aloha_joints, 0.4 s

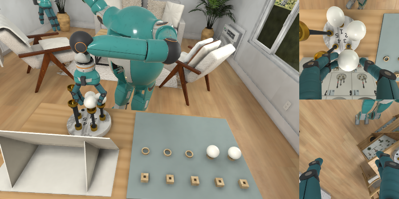R joints -20 134 45 106 131 -87 -54, 353 -305 326, 0 0 -100, 0 100 0, 126, tips 0 -75 146, 12 74 147, -12 74 147. L joints 90 60 -67 82 -84 96 166, 524 247 196, -1 -1 -100, -55 83 0, 51, tips 0 35 146, 12 -34 147, -12 -34 147. Torso joints 486. Base. Camera 833 721 646, -66 -43 -62, -60 79 10
[1.571, 1.049, -1.171, 1.436, -1.465, 1.680, 2.893, 0.41, 0.000, 0.035, 0.146, 0.012, -0.034, 0.147, -0.012, -0.034, 0.147, -0.346, 2.344, 0.784, 1.845, 2.291, -1.516, -0.936, 1.00, 0.000, -0.075, 0.146, 0.012, 0.074, 0.147, -0.012, 0.074, 0.147, 0.486, 0.000, 0.000, 0.000]

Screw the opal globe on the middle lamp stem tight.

[1.566, 1.047, -1.161, 1.437, -1.472, 1.686, 2.617, 0.24, 0.000, 0.020, 0.142, 0.012, -0.023, 0.145, -0.012, -0.023, 0.145, -0.346, 2.344, 0.784, 1.845, 2.291, -1.516, -0.936, 1.00, 0.000, -0.075, 0.146, 0.012, 0.074, 0.147, -0.012, 0.074, 0.147, 0.486, 0.000, 0.000, 0.000]
